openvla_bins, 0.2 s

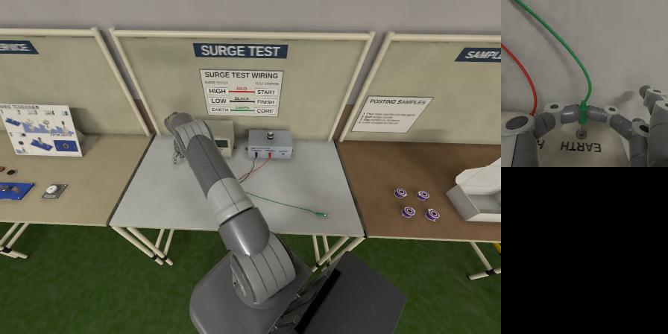R -348 -55 1160, 0 54 84, -100 -1 1, 5, tips 0 -17 157, 30 94 177, 0 11 160, -30 94 176. Base. Head -45 50. Camera 895, 0 -64 -77

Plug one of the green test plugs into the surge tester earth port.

127 125 130 128 128 128 0 128 128 128 128 128 128 128 128 128 128 128 128 128 128 128 128 128
